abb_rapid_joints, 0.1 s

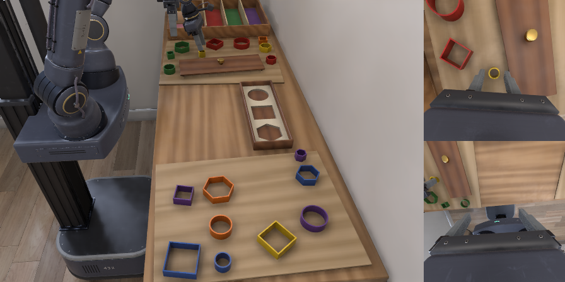R joints -43 31 7 80 -16 86 54, 372 62 288, 0 0 -100, 0 -100 0, 110. L joints 24 23 2 107 -16 30 -27, 466 362 62, 28 -7 -96, -24 -97 0, 44. Torso joints 530. Base. Camera 435 -1019 750, 4 74 -67, 100 -6 -1
T_ROB_R: MoveAbsJ [-43.3,30.7,7.2,79.7,-16.5,85.8,53.6], vmax, fine, tool0;
T_ROB_R: g_MoveTo 110.0;
T_ROB_L: MoveAbsJ [24.5,22.8,1.6,106.9,-16.2,29.7,-27.5], vmax, fine, tool0;
T_ROB_L: g_MoveTo 43.6;
Set_torso [530.0];
Set_base [0.0,0.0,0.0];

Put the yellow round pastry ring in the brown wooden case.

T_ROB_L: MoveAbsJ [25.2,23.4,1.8,107.4,-16.0,28.2,-28.2], vmax, fine, tool0;
Set_base [0.0,0.1,0.0];
